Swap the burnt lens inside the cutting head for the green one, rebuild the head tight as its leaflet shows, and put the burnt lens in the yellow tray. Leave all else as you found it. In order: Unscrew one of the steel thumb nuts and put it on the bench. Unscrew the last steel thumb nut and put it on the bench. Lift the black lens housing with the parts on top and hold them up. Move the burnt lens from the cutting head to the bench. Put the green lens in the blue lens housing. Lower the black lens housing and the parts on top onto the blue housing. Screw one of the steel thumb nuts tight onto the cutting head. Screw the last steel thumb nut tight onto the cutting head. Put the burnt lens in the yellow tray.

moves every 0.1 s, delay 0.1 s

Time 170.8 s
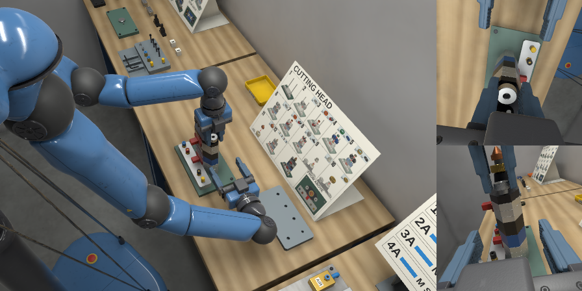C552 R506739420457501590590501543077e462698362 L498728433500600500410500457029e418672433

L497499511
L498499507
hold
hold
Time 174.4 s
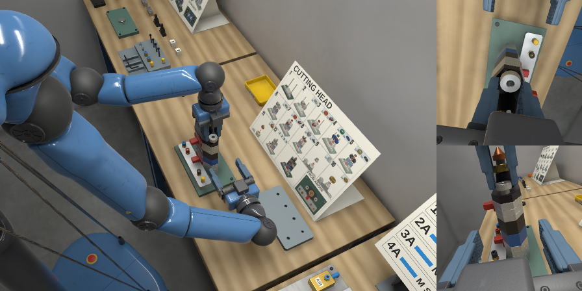C552 R505739420457502590590500543077e461698362 L496728439501600500410501457029e416674435

L510500471
L511499481
L505499500
L495498521
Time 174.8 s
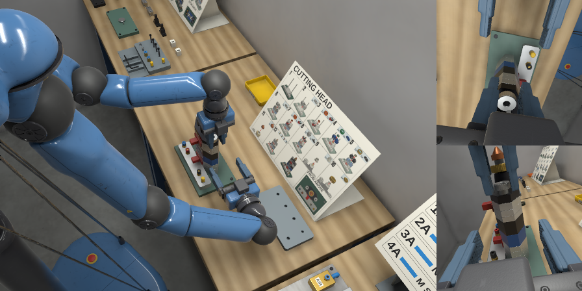C552 R506739419457501590590500543077e462698362 L500728432500600501410500457029e420670432

L489499528
L488500519
L494500499
L504501477
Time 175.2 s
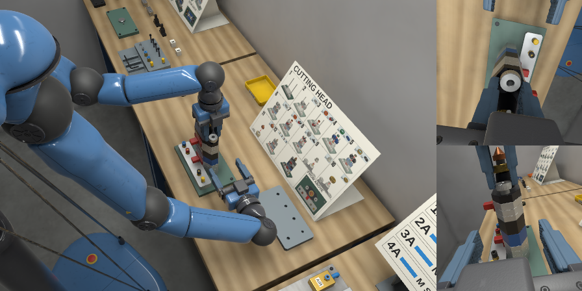C552 R505739420457502590590500543077e461698362 L496728439501600500410501457029e416674435

L507500474500497500500
L503499492500490500500
L498499506500488501471
L496499507500493500500
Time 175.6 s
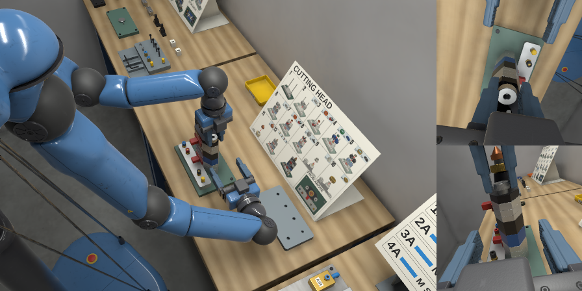C552 R506739419457501590590500543077e462698362 L498728435500600500416500446028e418673433

L498499504
hold
hold
hold
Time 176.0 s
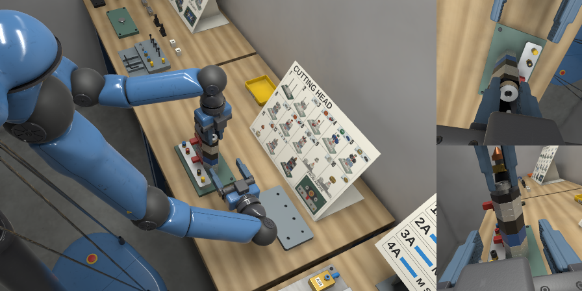C552 R506739420457501590590501543077e461698362 L498727435501600500416501445025e417673433

L498500502501508501500
L498500502501516501500
L498500502500520501500
L499500501500497500500
